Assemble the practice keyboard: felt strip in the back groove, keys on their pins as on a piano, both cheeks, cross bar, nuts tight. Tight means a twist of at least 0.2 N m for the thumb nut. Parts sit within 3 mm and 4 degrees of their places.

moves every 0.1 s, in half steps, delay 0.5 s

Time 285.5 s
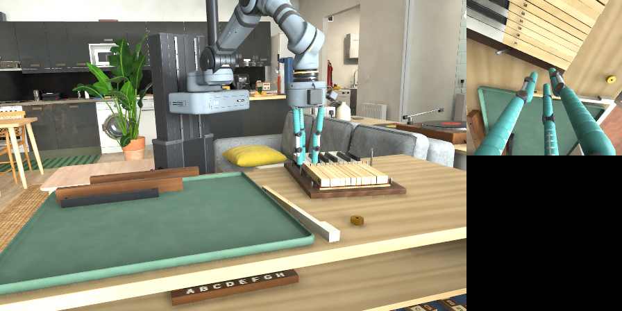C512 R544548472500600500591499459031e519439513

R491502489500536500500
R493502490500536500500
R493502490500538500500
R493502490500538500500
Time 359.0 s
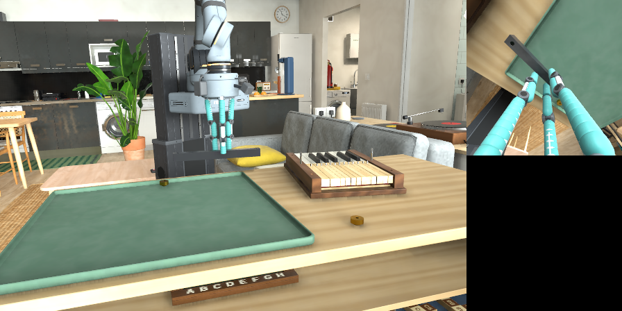C512 R497540485500600500513500401027e489420521

R590502521
R586502522499502499500
R586500522
R590498524500502497500
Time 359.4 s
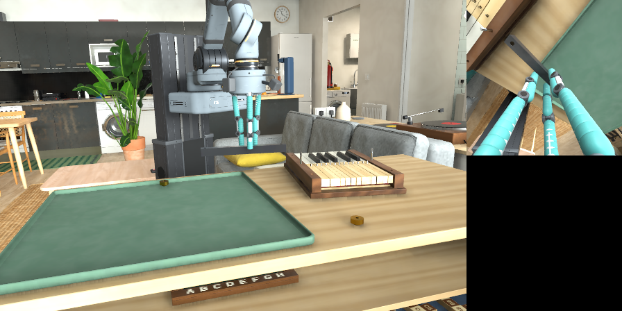C512 R515539489500600500510500401027e502420524

R591498525
R590500524499502499500
R587500524
R584498521499502499500
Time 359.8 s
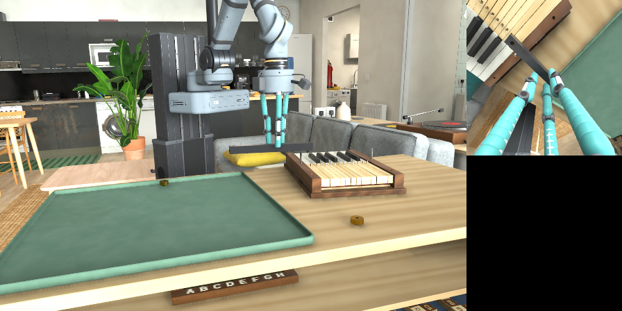C512 R532539493499600500509500400027e511422527

R583498517
R575498513
R567500510
R555502508
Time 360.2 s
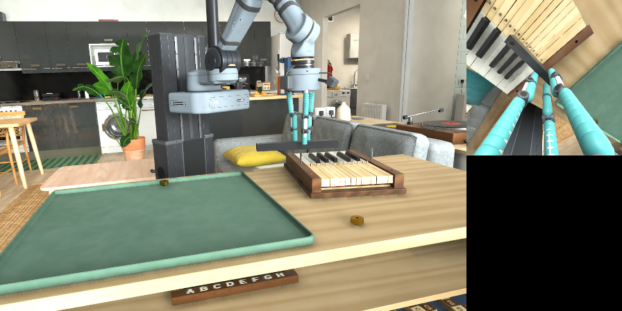C512 R552539498500600500507500400027e524425530

R538504506
R523506502
R510506501
R503506500500502500500
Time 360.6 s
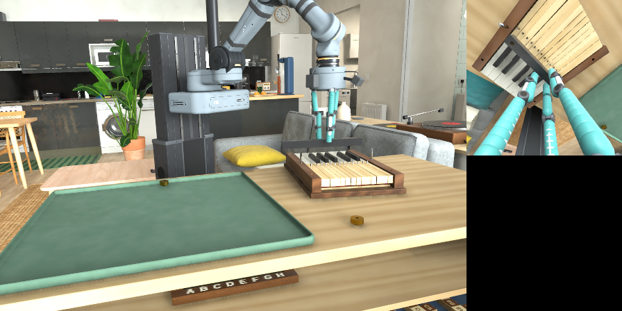C512 R572539502500600500506500400027e537431534

hold
hold
hold
hold
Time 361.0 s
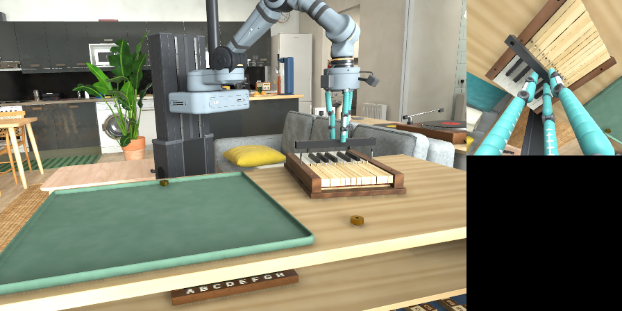C512 R579540503500600500506500400027e541434535

R499502499
R501504499
R500506500
R500506500
R499506501
R500504500
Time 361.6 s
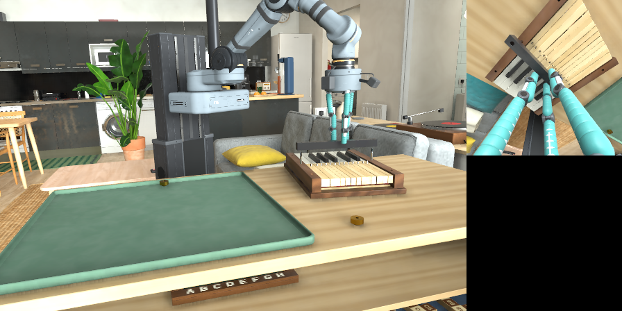C512 R580541503500600500505500400027e541434534

R500504500
R500506500
R500506500
R500506500
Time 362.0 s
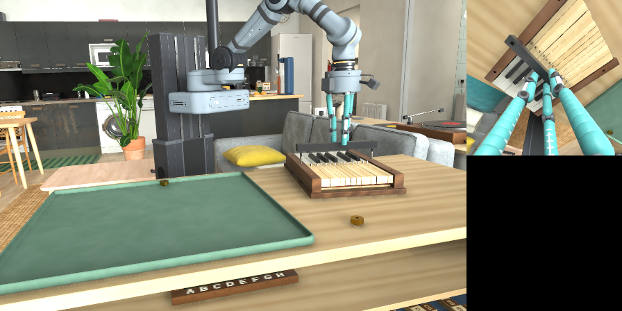C512 R580542503500600500506500400027e542435534

R501506501
R501506501
R501506501
R500504500
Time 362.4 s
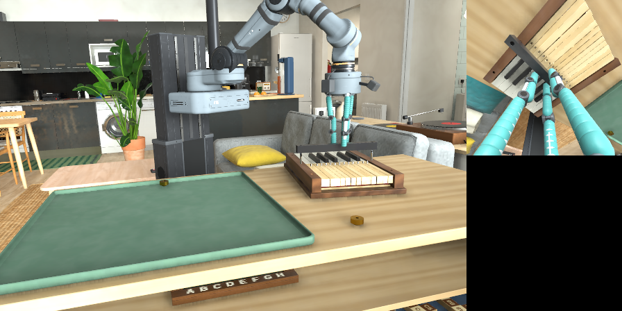C512 R580543503500600500506500400027e542436534

R499504499
R499504499
hold
hold
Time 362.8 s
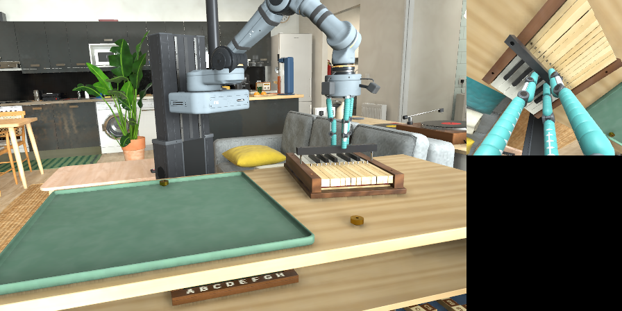C512 R580545503500600500506500400027e543436534

R500500500
hold
hold
R501502501
